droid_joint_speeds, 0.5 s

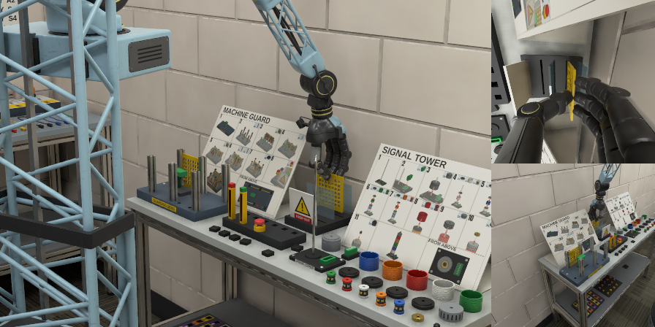R joints 3 79 -18 71 38 23 -18, 864 -202 152, 19 -7 -98, 91 -35 20, 0, tips 0 -12 175, 30 9 178, 0 10 177, -30 9 178. Torso joints 850. Camera -1179 -1018 802, 85 45 -28, 47 -88 0

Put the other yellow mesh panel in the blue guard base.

[-0.12, -0.40, -0.09, 0.34, -0.01, 0.09, -0.01, 1.00, 0.000, 0.000, 0.000, 0.000, 0.000, 0.000, 0.000, 0.000, 0.000, 0.000, 0.000, 0.000, 0.000]
